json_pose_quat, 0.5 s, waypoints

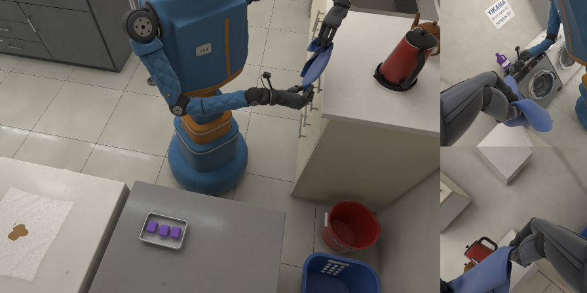R 462 226 1056, -10 99 -9, 99 10 2, 0, tips 17 36 125, 24 51 125, 6 53 126, -13 48 121. L 317 405 1107, 11 -22 -97, -47 85 -25, 4, tips 17 -32 125, 24 -52 125, 6 -52 126, -13 -48 121. Camera 939 -480 1888, -45 28 -85, 54 84 -1
{"right": {"position": [0.462, 0.226, 1.056], "rotation": [0.497, -0.491, -0.551, -0.456], "gripper": 0.000, "thumb": [0.017, 0.036, 0.125], "index": [0.024, 0.051, 0.125], "middle": [0.006, 0.053, 0.126], "ring": [-0.013, 0.048, 0.121]}, "left": {"position": [0.317, 0.405, 1.107], "rotation": [0.024, -0.249, 0.960, -0.123], "gripper": 0.004, "thumb": [0.017, -0.032, 0.125], "index": [0.024, -0.052, 0.125], "middle": [0.006, -0.052, 0.126], "ring": [-0.013, -0.048, 0.121]}}

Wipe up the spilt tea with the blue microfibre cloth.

{"right": {"position": [0.449, 0.266, 1.113], "rotation": [0.480, -0.443, -0.612, -0.446], "gripper": 0.001, "thumb": [0.020, 0.061, 0.116], "index": [0.023, 0.039, 0.120], "middle": [0.006, 0.045, 0.122], "ring": [-0.012, 0.048, 0.121]}, "left": {"position": [0.288, 0.441, 1.065], "rotation": [0.155, -0.254, 0.955, -0.017], "gripper": 0.000, "thumb": [0.019, -0.057, 0.116], "index": [0.023, -0.038, 0.120], "middle": [0.006, -0.045, 0.122]}}
